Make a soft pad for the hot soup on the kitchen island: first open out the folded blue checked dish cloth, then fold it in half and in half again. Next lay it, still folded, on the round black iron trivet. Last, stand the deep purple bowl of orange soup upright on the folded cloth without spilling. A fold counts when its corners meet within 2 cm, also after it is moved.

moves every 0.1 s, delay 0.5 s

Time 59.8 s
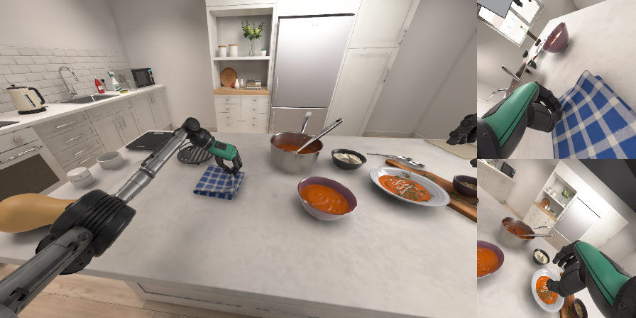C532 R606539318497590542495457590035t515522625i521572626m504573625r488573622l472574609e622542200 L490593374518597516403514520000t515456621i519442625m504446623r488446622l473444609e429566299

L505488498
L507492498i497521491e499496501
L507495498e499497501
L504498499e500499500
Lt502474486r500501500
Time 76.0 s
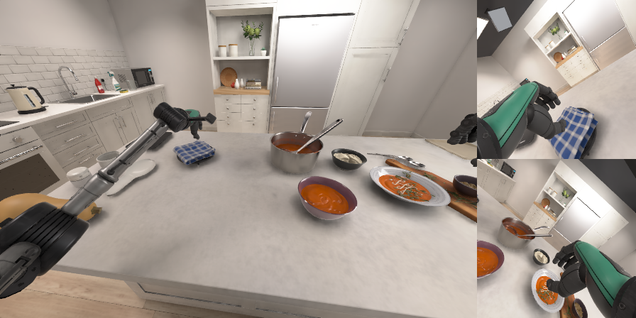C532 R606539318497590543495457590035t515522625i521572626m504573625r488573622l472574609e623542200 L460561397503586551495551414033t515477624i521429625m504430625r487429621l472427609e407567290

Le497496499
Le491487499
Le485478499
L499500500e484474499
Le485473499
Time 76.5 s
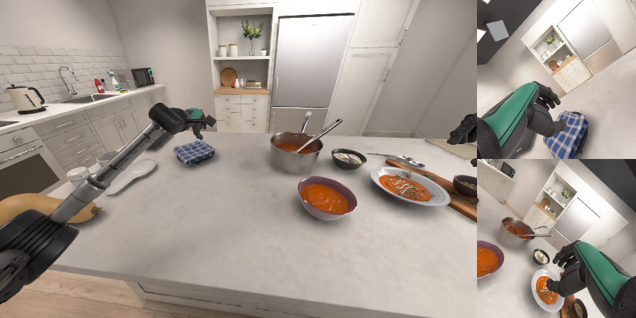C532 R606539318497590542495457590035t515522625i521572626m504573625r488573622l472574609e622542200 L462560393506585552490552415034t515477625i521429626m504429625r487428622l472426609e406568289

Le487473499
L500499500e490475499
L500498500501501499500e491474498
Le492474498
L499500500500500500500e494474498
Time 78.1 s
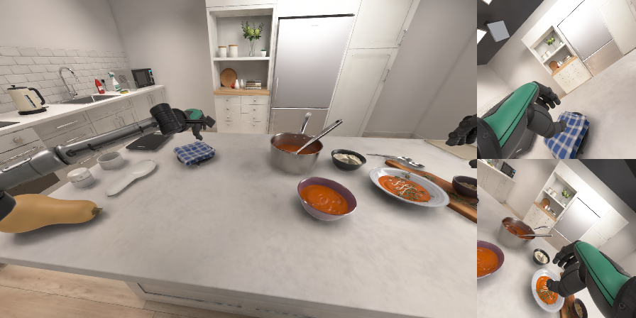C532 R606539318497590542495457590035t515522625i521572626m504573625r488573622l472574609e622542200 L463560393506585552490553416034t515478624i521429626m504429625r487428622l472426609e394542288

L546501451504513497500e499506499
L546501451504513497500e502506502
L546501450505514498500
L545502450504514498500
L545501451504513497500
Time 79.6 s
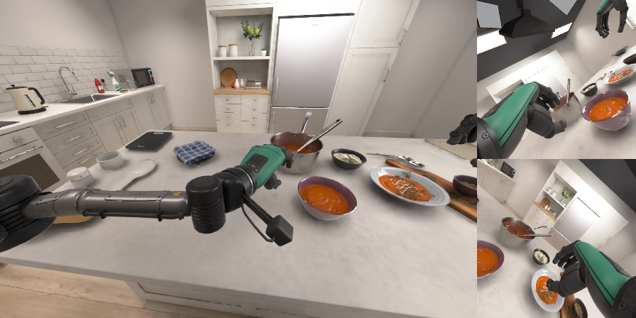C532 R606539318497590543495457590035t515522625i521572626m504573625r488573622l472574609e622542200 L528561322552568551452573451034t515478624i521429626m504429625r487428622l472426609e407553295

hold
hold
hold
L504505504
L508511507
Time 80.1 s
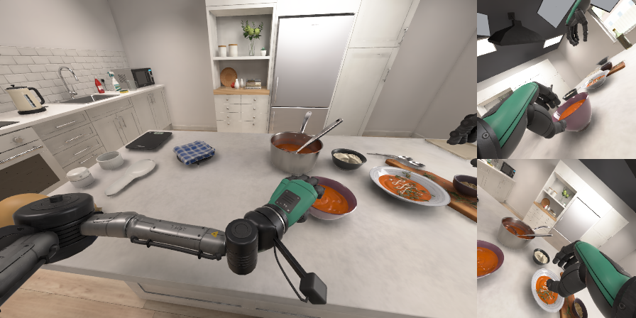C532 R606539318497590542495457590035t515522625i521572626m504573625r488573622l472574609e622542200 L541578317556567549450574456034t515478624i521429626m504429625r487428622l472426609e416565295

L511515509
L510514509
L508512507
L506508505
L503504502
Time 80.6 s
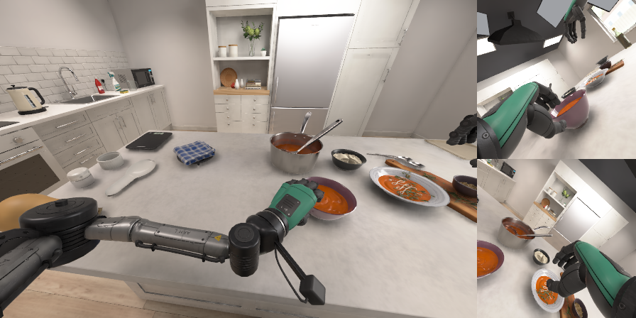C532 R606539318497590543495457590035t515522625i521572626m504573625r488573622l472574609e622542200 L543580318556567549450574456034t515478624i521429626m504429625r487428622l472426609e418567296

hold
hold
Lt500497500i500503500m500502500r500503500l500503500
Lt500495500i500506500m500504500r500505500l500505500
Lt500495500i500506500m500504500r500505500l500505500
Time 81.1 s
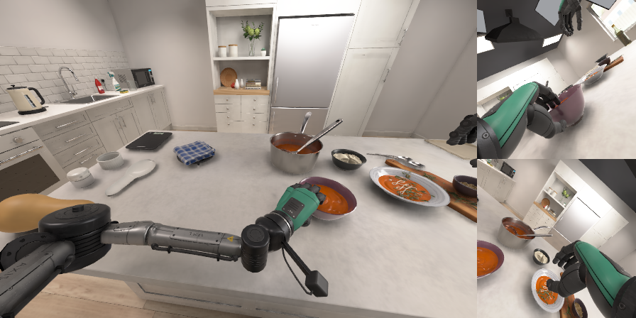C532 R606539318497590542495457590035t515522625i521572626m504573625r488573622l472574609e622542200 L547586322556567549450574456034t515478624i521429626m504429625r487428622l472426609e421570295

Lt500496500i500506500m500504500r500505500l500505500
Lt500496500i500506500m500504500r500505500l500505500
Lt500496500i500506500m500504500r500505500l500506500
Lt500496500i500506500m500504500r500505500l500503500
Lt500496500i500506500m500504500r500505500l501500500
Lt500496500i500506500m500505500r500505500
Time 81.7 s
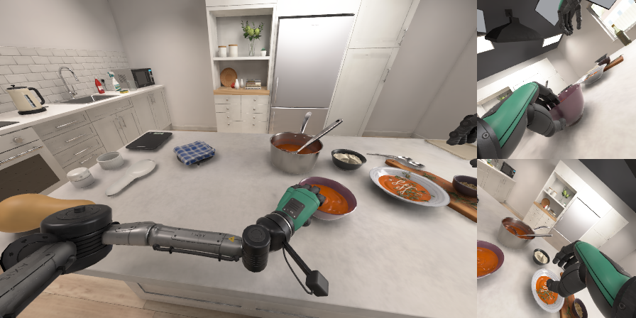C532 R606539318497590543495457590035t515522625i521572626m504573625r488573622l472574609e622542200 L547586322556567549450574456025t515473624i521435626m504433625r487433622l472431609e421570295

Lt499495500i500507499m500505500r500505500
Lt499500500m500505500r500501500
Lm500505500
Li500501500m500505500
L500500500m500505500
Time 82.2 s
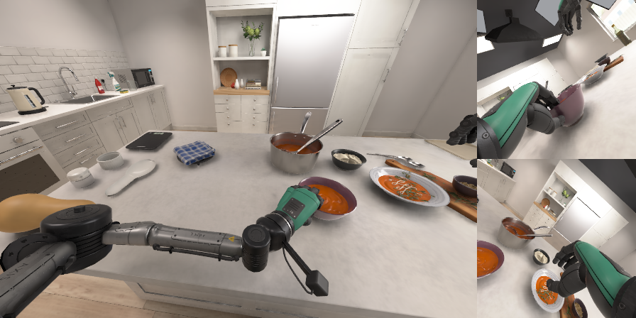C532 R606539318497590543495457590035t515522625i521572626m504573625r488573622l472574609e622542200 L547586322556567549450574456011t516467624i521444626m504439625r487441622l472435610e421570295

Lt501485495i499507497m500502498r501503499l500501500
Lt503472489i498515493m500504497r501504498l500502499
Lt505464482i498519490m501506495r501506498l500503499
Lt505466483i500518491
Lt505467484m500506497
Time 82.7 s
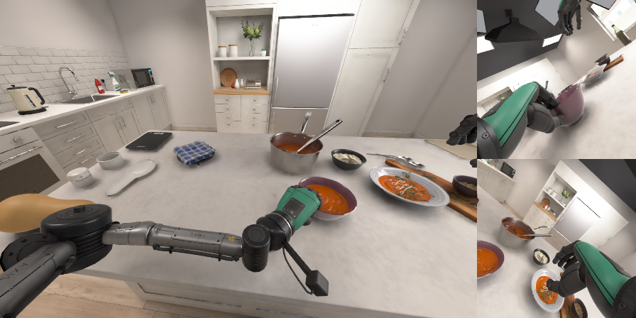C532 R606539318497590543495457590035t515522625i521572626m504573625r488573622l472574609e622542200 L547586322556567549450574456005t515467625i521448626m504447625r487441622l473434610e421570295

Li499519491m500506497r500505498
hold
Ll501502500
hold
hold
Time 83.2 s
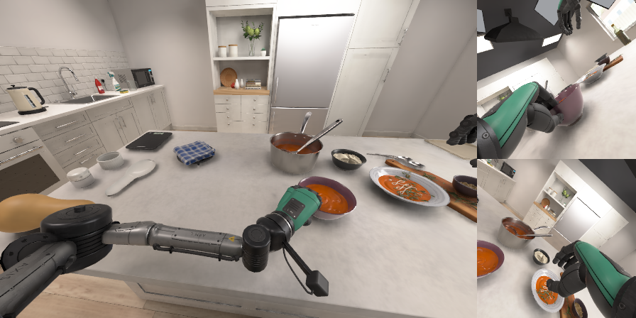C532 R606539318497590542495457590035t515522625i521572626m504573625r488573622l472574609e622542200 L547587322556567549449574456000t515463624i520450625m505449623r488443622l472435609e421570295

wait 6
L500498500
Lm500505498l501502500
hold
hold
L499498498504499498500
L498497497507499496500e499507497
L499495497508500495500
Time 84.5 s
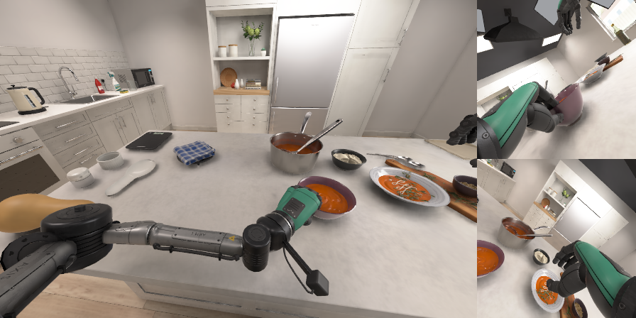C532 R606539318497590542495457590035t515522625i521572626m504573625r488573622l472574609e622542200 L547586322556567548449574456000t515463624i520449625m504449624r487443622l472436609e421570295

L499493498507500495500
L499489498506500496500
L499486498504500497500
L499482499
L499482499502500498500t503467483i499520490m500503498l501502499
L499487500
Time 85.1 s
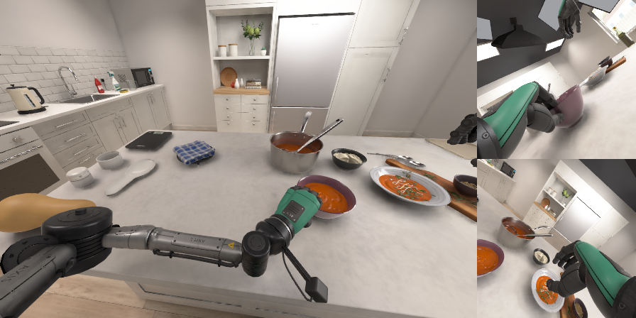C532 R606539318497591542495458590035t515522625i521572626m504573625r488573622l472574609e622542200 L547585321558561554453579462000t515464624i520449625m504450624r487444621l473436609e421572294

hold
hold
hold
L497495500
L493491503500499499500
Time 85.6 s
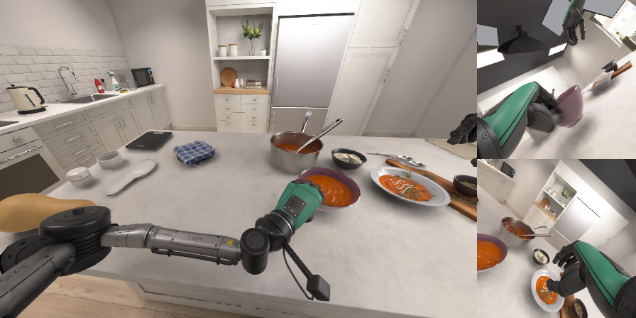C532 R606539318497590542495457590035t515522625i521572626m504573625r488573622l472574609e622542200 L546579321559558556455582464000t515464624i521449625m504450624r487444621l473437609e421571295

L488486506499497500500e492487502
L484484509499496501500e490484503
L479482512499496501500
L475482515498496501500
L468483520498493501500
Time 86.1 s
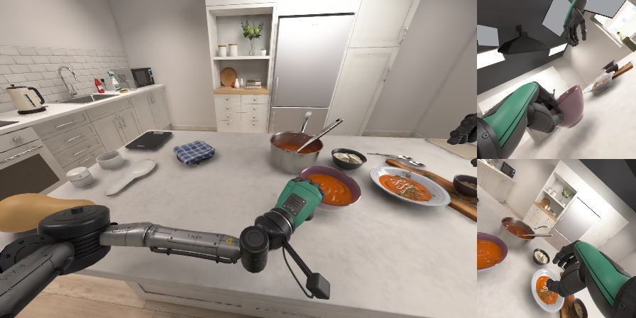C532 R606539318497591542495457590035t515522625i521572626m504573625r488573622l472574609e622542200 L545577322559558556455581464000t515464624i521450625m504450624r487443622l473437609e420570295

L464486522499491500500l501500500
L461490524500490500500e474488490
L461492524501491499500
L460494524502491499500
L460496524501491499500
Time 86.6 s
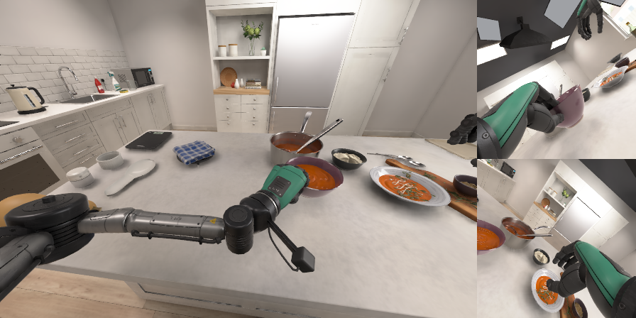C532 R606539318497591542495457590035t515522625i521572626m504573625r488573622l472574609e622542200 L534570329552563557455578456000t515464624i521450625m504449624r487443622l473437609e411562295

L460496525501491499500e479492486
L461495525501491499500
L461495525502491499500
L462495525502491499500m500502499r501505498l499500500
L462496526502491500500
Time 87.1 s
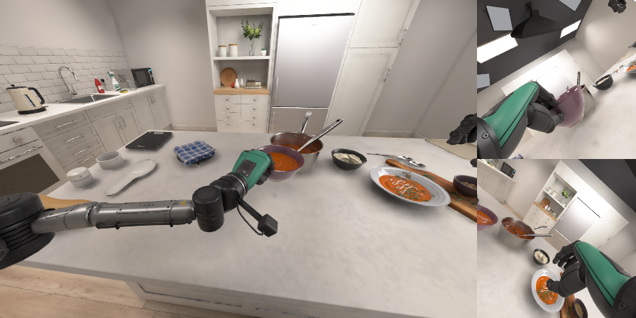C532 R606539318497591542495457590035t515522625i521572626m504573625r488573622l472574609e622542200 L514568342542564564462577448000t515464624i521450625m504449624r487443622l473437609e399557288

L463496527501491500500e489492490
L463496528501491499500
L464496529502491499500
L464496529502492499500
L464496529502492500500
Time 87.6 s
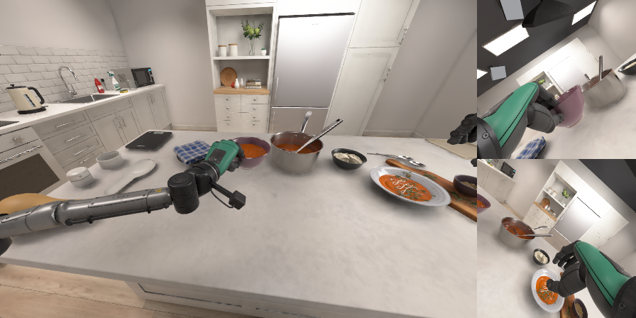C532 R606539318497591542495457590035t515522625i521572626m504573625r488573622l472574609e622542200 L494567356532564570471577443000t515464624i521450625m504449624r488443622l473436609e390554281

L464495529501491500500
L465496529501491500500
L465496529502491499500e500496501
L465497529502490499500
L465497529502491500500
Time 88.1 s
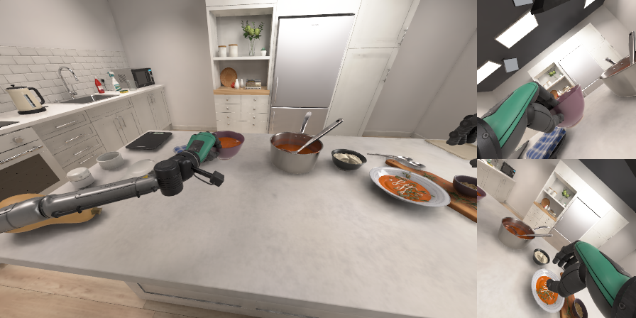C532 R606539318497591542495458590035t515522625i521572626m504573625r488573622l472574609e622542200 L476567372521564574480577439000t515464624i521450625m504449624r488443622l472436609e386552278

L466498529502492500500
L469500526502493500500t503467484l501501500
L474503522502494500500
L481507515502496500500
L488511509502497500500
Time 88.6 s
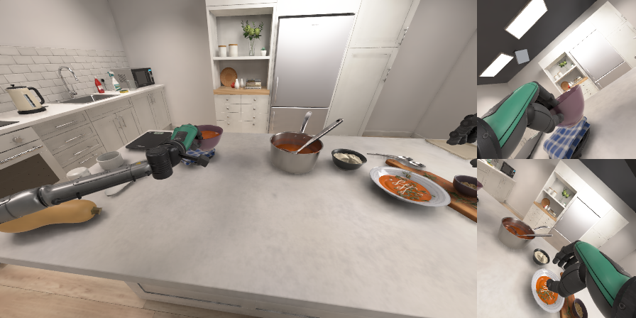C532 R606539318497591542495458590035t515522625i521572626m504573625r488573622l472574609e623542200 L457567388509564576490577437000t515464624i521450625m504449624r488443622l472436609e386551278

L495512503
L498509500
L500504499
hold
hold
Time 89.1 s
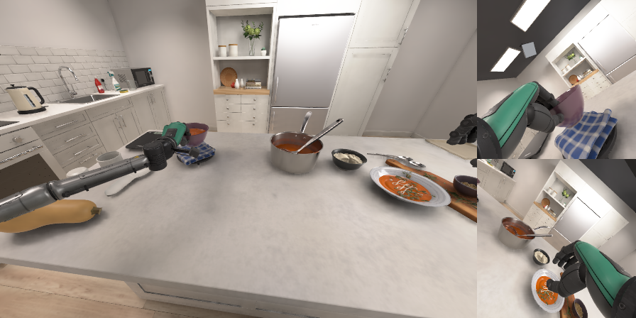C532 R606539318497591542495458590035t515522625i521572626m504573625r488573622l472574609e623542200 L445571399502564577496577436000t515464624i521450625m504449624r488443622l473437609e388553280

hold
hold
L500497498
hold
L500497497
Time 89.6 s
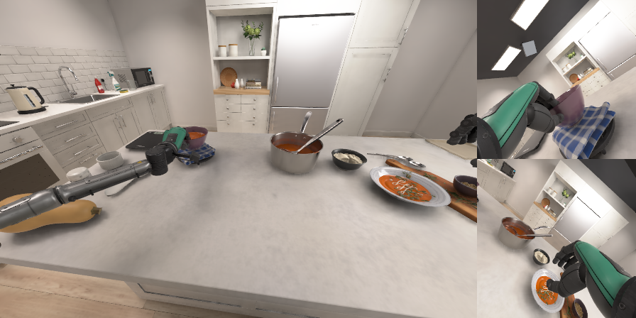C532 R606539318497591542495458590035t515522625i521572626m504573625r488573622l472574609e623542200 L445574400502564577496577436000t515464624i521450625m504449624r488443622l473437609e389554280

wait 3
L500498499
L500500499
L501502498
L501502498
L501502498e500498501
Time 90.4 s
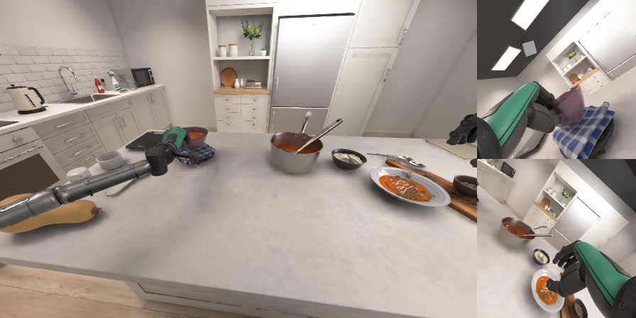C532 R606539318497591542495458590035t515522625i521572626m504573625r488573622l472574609e623542200 L445574399502564577496577436000t515464624i521450625m504449624r488443622l473437609e389554280

L500502499e500498501
L500502499
L500502499
L500503498
L500503498m500502499r500506497l500501500
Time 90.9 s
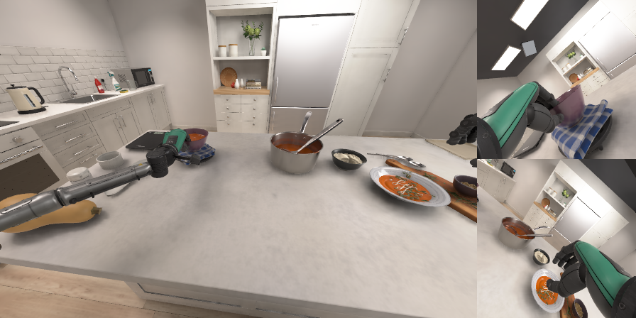C532 R606539318497591542495458590035t515522625i521572626m504573625r488573622l472574609e623542200 L445576399502564577496577436000t515464624i521450625m504449624r488443622l473437609e389555280

L500504499
L500504499
L500505499
L500496499
hold
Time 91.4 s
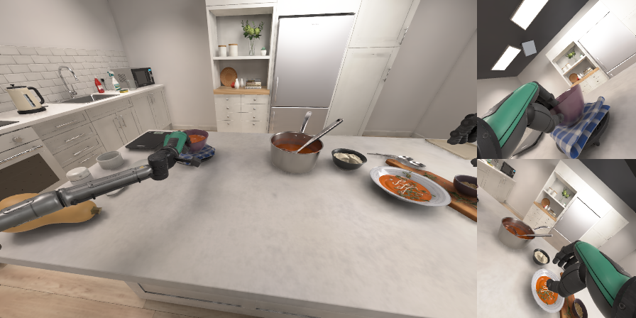C532 R606539318497591542495457590035t515522625i521572626m504573625r488573622l472574609e623542200 L445578399502564577496577436000t515464624i521450625m504449624r488443622l473437609e389555280

hold
hold
hold
L500498499
L500500500499500500500t501481493i499511495m500501500r500503499
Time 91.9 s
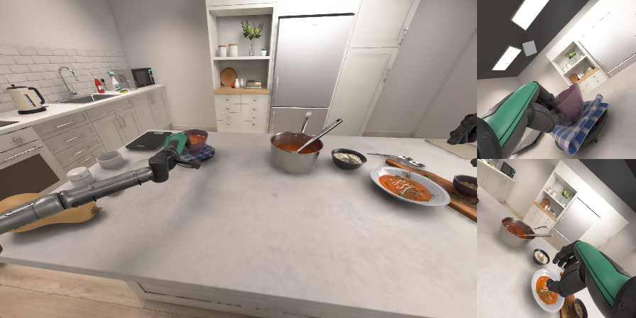C532 R606539318497591542495457590035t515522625i521572626m504573625r488573622l472574609e623542200 L445579399502563577496577437000t515464624i521450625m504449624r487444621l472437609e389555280

Lt500498500i500501500m500501500r500501500
Lt500501500i500499500m500499500r500499500l500499500
Lt500501500i500499500m500498500r500498500l500498500
Lt500501499i500499499m500497499r500498500l500497500
Lt500501499i500498499m500497499r500497500l500496500
Lt500507500i500487501m500490501r500493500l500492500
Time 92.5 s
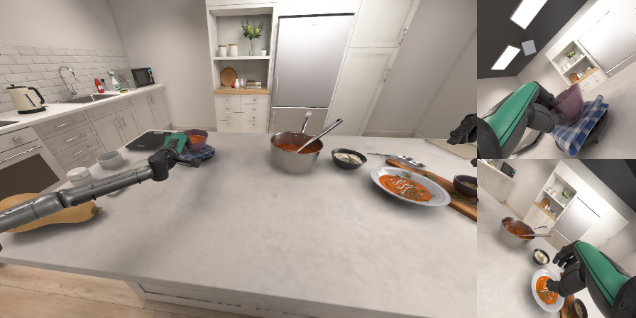C532 R606539318497590542495457590035t515522625i521572626m504573625r488573622l472574609e623542200 L445579400502565576496576435001t515465624i520449625m504449625r487443622l472437609e389555280

Lt500511500i500482500m500486501r500488500l500487500
Lt500510501i500485500m500486501
Lt500505501
Li500498500l501500500
Ll500503500
